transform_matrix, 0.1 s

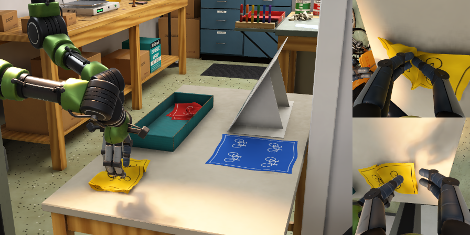R 485 -88 78, -1 14 -99, 4 -99 -14, 32, tips 0 -25 145, 12 24 146, -12 24 147. L 409 5 26, 14 -50 -86, -4 86 -51, 0, tips 0 10 145, 12 -3 146, -12 -4 147. Base. Camera 1006 -1127 621, -32 89 -34, 94 33 -1
right matrix: 0.999 0.042 -0.008 0.485 0.043 -0.989 0.140 -0.088 -0.002 -0.140 -0.990 0.078; gripper: 0.032; thumb: 0.000 -0.025 0.145; index: 0.012 0.024 0.146; middle: -0.012 0.024 0.147
left matrix: -0.990 -0.037 0.138 0.409 -0.102 0.861 -0.498 0.005 -0.100 -0.507 -0.856 0.026; gripper: 0.000; thumb: 0.000 0.010 0.145; index: 0.012 -0.003 0.146; middle: -0.012 -0.004 0.147
base: 0.000 0.000 0.000

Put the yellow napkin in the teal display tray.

right matrix: 0.999 0.043 -0.003 0.483 0.043 -0.993 0.106 -0.067 0.001 -0.106 -0.994 0.074; gripper: 0.033; thumb: 0.000 -0.026 0.145
left matrix: -0.989 -0.035 0.145 0.409 -0.106 0.849 -0.518 0.006 -0.105 -0.528 -0.843 0.026; thumb: 0.000 0.002 0.142; index: 0.012 0.003 0.145; middle: -0.012 0.003 0.144
